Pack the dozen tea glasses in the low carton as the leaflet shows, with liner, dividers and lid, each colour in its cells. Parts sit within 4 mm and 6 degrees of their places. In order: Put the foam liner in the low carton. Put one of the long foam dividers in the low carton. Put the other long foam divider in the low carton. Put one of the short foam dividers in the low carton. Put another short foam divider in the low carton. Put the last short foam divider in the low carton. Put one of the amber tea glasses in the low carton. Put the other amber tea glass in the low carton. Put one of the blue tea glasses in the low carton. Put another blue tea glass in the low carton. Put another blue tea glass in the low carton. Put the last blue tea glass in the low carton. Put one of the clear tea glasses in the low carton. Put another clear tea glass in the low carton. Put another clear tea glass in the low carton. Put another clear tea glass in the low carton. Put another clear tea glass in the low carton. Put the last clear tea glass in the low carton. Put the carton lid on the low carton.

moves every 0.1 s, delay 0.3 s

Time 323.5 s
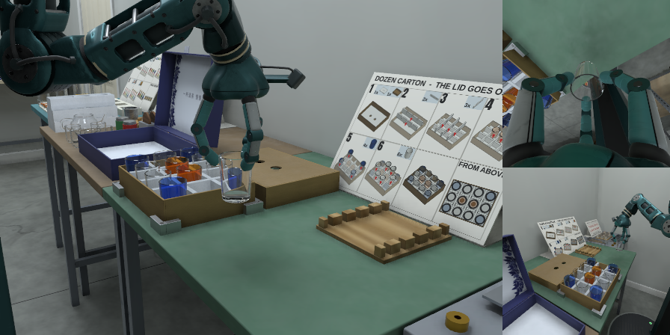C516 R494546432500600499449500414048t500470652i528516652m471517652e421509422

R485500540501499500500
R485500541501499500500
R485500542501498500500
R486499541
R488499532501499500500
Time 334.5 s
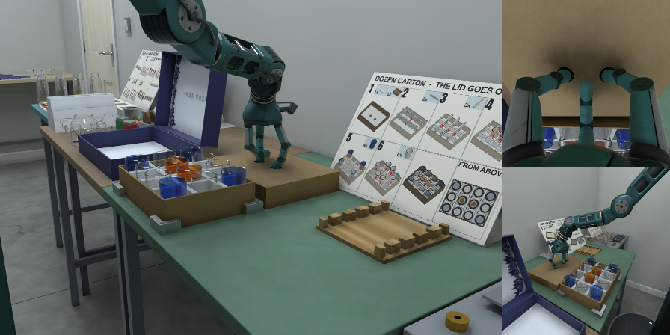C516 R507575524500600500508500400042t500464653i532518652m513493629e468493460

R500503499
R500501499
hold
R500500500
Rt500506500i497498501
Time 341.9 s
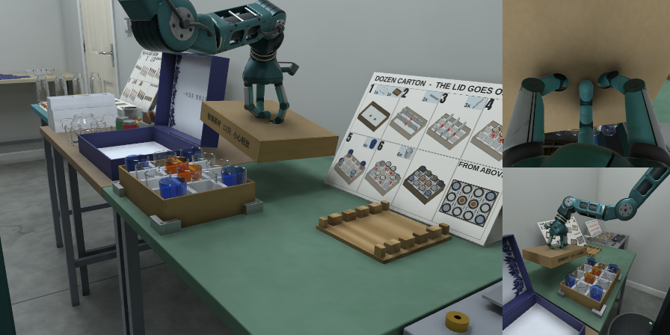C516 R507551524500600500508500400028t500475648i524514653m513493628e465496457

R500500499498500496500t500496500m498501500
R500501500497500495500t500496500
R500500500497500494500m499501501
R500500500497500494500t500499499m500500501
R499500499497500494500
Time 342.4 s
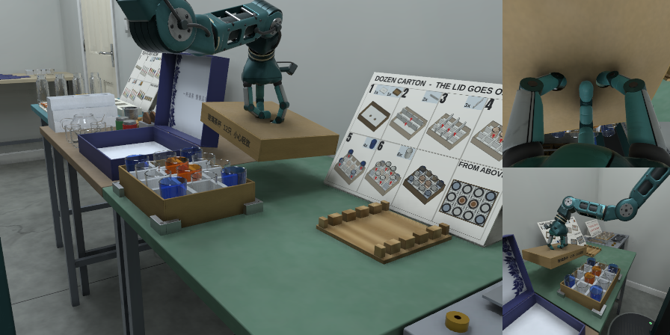C516 R508551523505600497508497400031t500470649i524514653m512493628e463497457

R500500500497499494500m501499500
R500500500497499495500m502499500
R500501500497500495500m503499500
R500501499498500496500i501501500m502499499
R500500499499500497500
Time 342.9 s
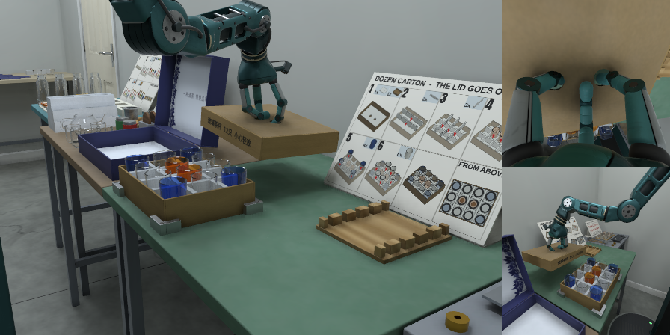C516 R508551523516598491508490401032t500468648i523513652m512493628e460498458

R500500500499500498500m500500499
hold
hold
R500501500
R500504500
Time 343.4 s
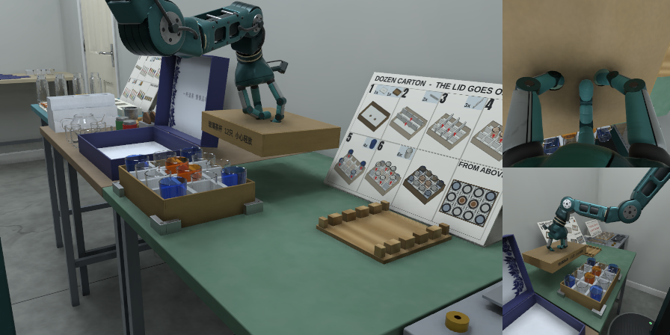C516 R508552523522597488507486401034t500468648i523514652m514492627e459498458

R499508499
R499511499
R500515500
R501517501
R501519501
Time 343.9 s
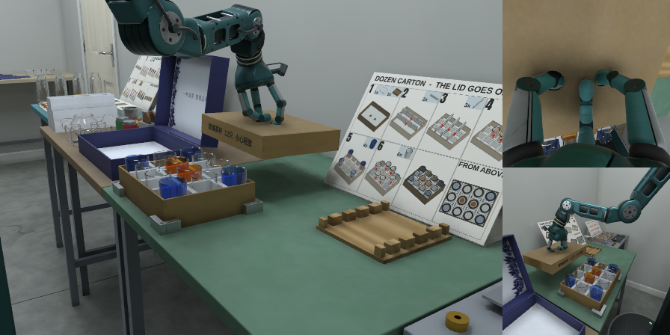C516 R508554523522597488507486401034t500468648i523514652m514492627e459498458

R500519500
R499520500
R499520500
R500518500
R500516500
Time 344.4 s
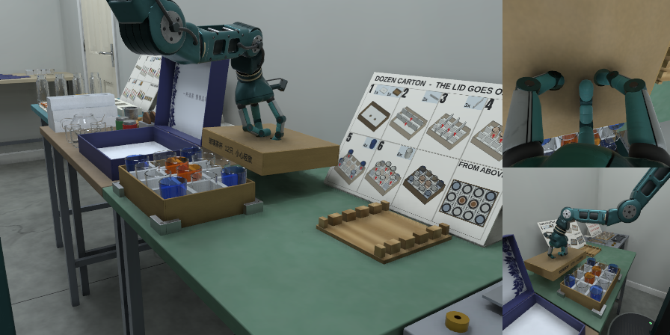C516 R508564523522597488507486401034t500468648i523514652m514492627e459497459

R500513500
R500509500
R500505500
hold
hold
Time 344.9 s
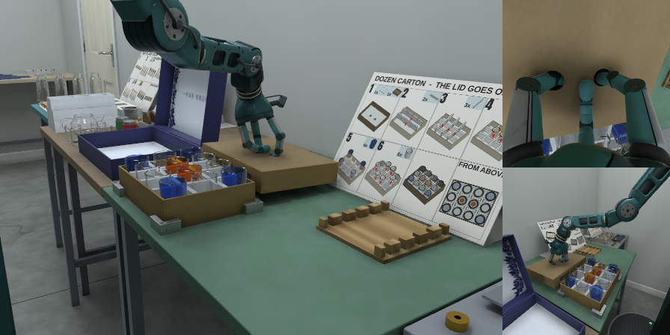C516 R508573523522597488507486401034t500468648i523514652m514492627e461496460

hold
R500501499
R500503500
R500505500
R500505500
R500506500
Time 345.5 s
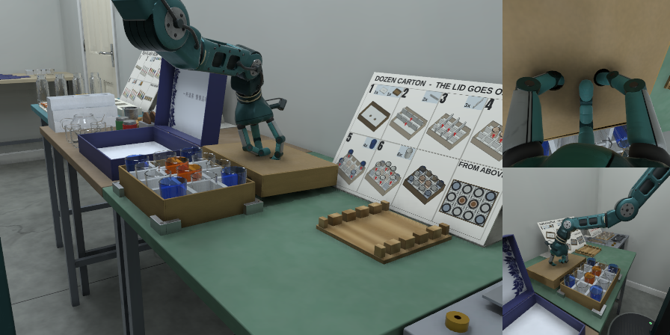C516 R508574523522597488507486401034t500468648i523514652m514492627e461496461

R500505500
R500504500
R500503499
R500503499
R500503500
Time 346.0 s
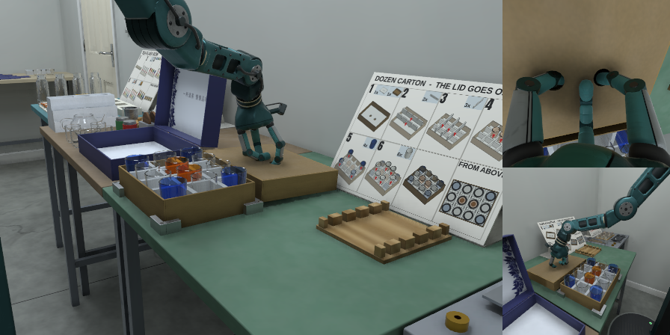C516 R508577523522597488507486401034t500468648i523514652m514492627e462495462

R500502500
R500502500
hold
hold
R500500500
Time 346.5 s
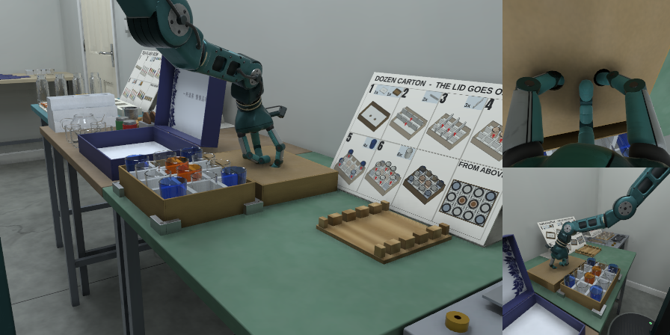C516 R508579523522597488507486401034t500468648i523514652m514492627e462495462

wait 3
R499499501501500502500
hold
R500498501502501502500
R500498501502501503500
R500498501502501503500i500500501m499501501
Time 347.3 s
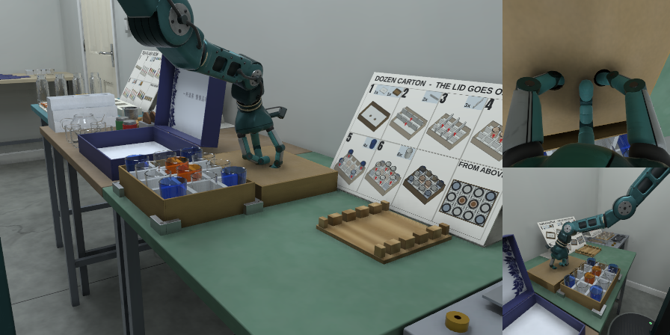C516 R508579523520597489507487401034t500468648i523513652m514492627e462494462

R500498501502501503500i501500501
R500498501502501503500
R501499501501500502500i502501501
Ri503502501
Ri504502501
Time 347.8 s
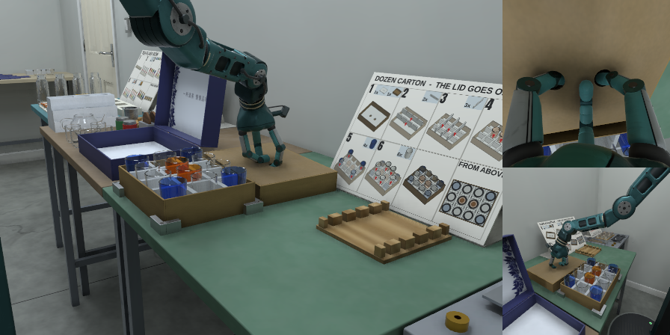C516 R508578523516598492506491401033t500468648i523513653m513492628e463494462

hold
hold
Ri501501500m497502505
Ri501501499m497502504
Rm497502504
Ri502501500m496502505
R500499500i503501501
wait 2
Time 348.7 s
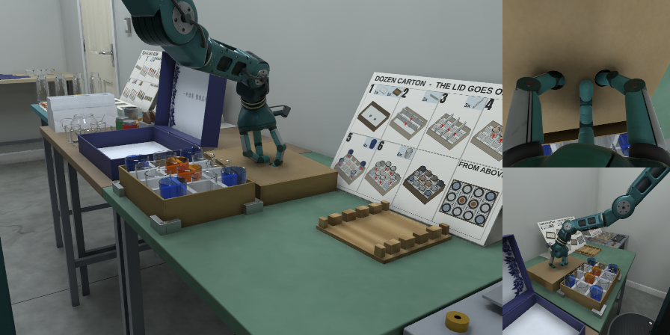C516 R508578524514599492506491401032t500468648i523514652m512493630e464494462

hold
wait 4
Rt500505499i504502500
Rt500507499m496502505
Rt500506500
Rt500505500m496502504
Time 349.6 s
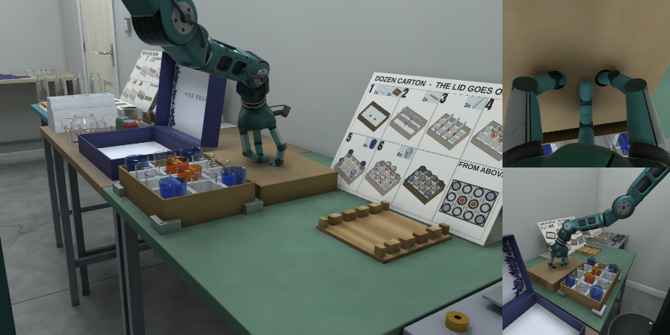C516 R508578524514599492506491401034t500466649i526515653m511494632e464494462

Rt500504500m496503504
Rt500499502i499499500m498501503
Rt500493503i498499500m500500502
Rt500489503i496498499
Ri496498499m500500501
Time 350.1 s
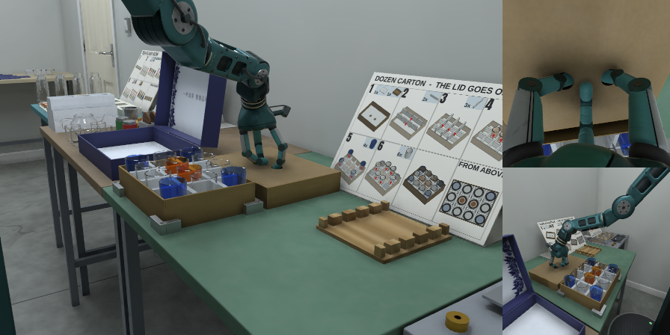C516 R508578524514599492506491401031t500471650i529517653m507496636e464494462

Rt500497501i496498499
Rt500501500i499500500m499500502
Rt500503499i502501500
Rt500502499i504502500m499501502
R500500500500500501500m498501502
R500500500501500502500i501501500
R500500500500500500500t500499500i499500500m497502502
